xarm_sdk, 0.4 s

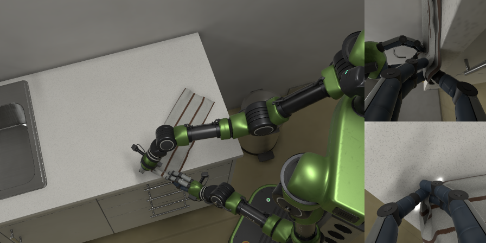R 640 197 27, 32 -7 -94, 0 -100 7, 0, tips 0 -2 144, 12 0 146, -12 10 145. L 525 195 16, 100 -2 -6, -6 12 -99, 0, tips 0 9 146, 12 -3 148, -12 -2 147. Camera 148 768 1951, 21 -38 -90, -88 -48 -1
right.set_servo_cartesian([639.6, 197.2, 27.1, 175.6, -18.9, 1.4])
right.set_gripper_position(0)
right.move_thumb(0.0, -2.3, 144.1)
right.move_index(11.5, 0.1, 146.5)
right.move_middle(-11.5, 9.6, 145.0)
left.set_servo_cartesian([524.8, 195.3, 16.2, -93.4, 6.6, -91.3])
left.set_gripper_position(0)
left.move_thumb(0.0, 9.1, 145.6)
left.move_index(11.5, -3.5, 147.9)
left.move_middle(-11.5, -2.2, 147.2)

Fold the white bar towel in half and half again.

right.set_servo_cartesian([639.2, 171.9, 51.5, 179.8, -19.1, 0.1])
right.set_gripper_position(1)
right.move_thumb(0.0, 16.4, 132.7)
right.move_index(11.5, -15.9, 137.5)
right.move_middle(-11.5, -4.9, 138.7)
left.set_servo_cartesian([525.1, 171.6, 45.2, -98.5, 31.7, -98.7])
left.move_thumb(0.0, -13.5, 133.5)
left.move_index(11.5, 16.8, 137.6)
left.move_middle(-11.5, 16.2, 137.4)
